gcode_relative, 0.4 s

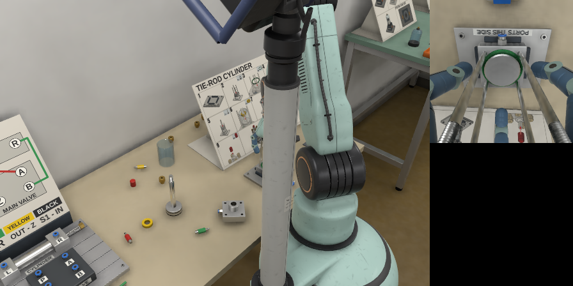R 323 -149 70, 0 0 -100, 36 93 0, 77, tips 0 -47 147, 41 23 147, -40 23 147. Base. Camera -405 609 916, 64 -47 -61, -60 -80 0

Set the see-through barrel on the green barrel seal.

G91 G1 X-0.4 Y0.4 Z45.8 A0.0 B0.0 C0.0 S77.1
